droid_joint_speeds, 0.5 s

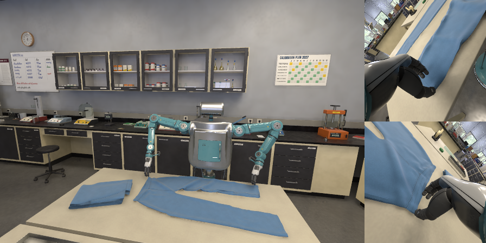R joints 39 109 -92 116 -15 -7 104, 260 -512 60, -5 0 -100, 100 2 -5, 44, tips 15 17 124, 21 76 125, 4 76 126. L joints 22 107 -92 136 -51 -24 114, 183 377 48, -4 2 -100, -92 39 4, 40, tips 15 -19 124, 21 -74 125, 4 -74 126. Torso joints 340. Base. Camera 1572 31 778, -97 -19 -18, -19 98 1

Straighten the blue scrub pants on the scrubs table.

[0.21, -0.10, -0.26, -0.03, -0.11, -0.07, 0.04, 0.54, 0.000, 0.000, 0.000, 0.000, 0.000, 0.000, 0.000, 0.000, 0.000, 0.00, -0.10, -0.03, -0.08, -0.02, -0.03, 0.00, 0.58, 0.000, 0.000, 0.000, 0.000, 0.000, 0.000, 0.000, 0.000, 0.000, 0.000, 0.000, 0.000, 0.000]
